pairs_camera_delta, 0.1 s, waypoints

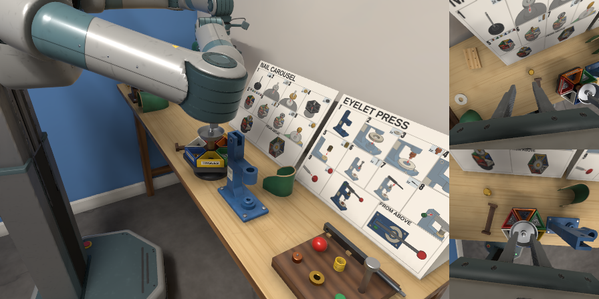R -40 -86 901, -1 86 52, 41 48 -78, 32. L -14 -253 1091, -1 85 52, 24 51 -83, 45. Base. Camera 574, 1 -86 -52

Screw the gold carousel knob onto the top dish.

R: position x=+78 y=-38 z=-51 rotation rx=+0.1 ry=+0.5 rz=+0.5 grip=-1 | L: position x=+0 y=+0 z=-1 rotation rx=+0.0 ry=-0.1 rz=+0.2 | base forward=+0 left=+0 turn_left=+0.0
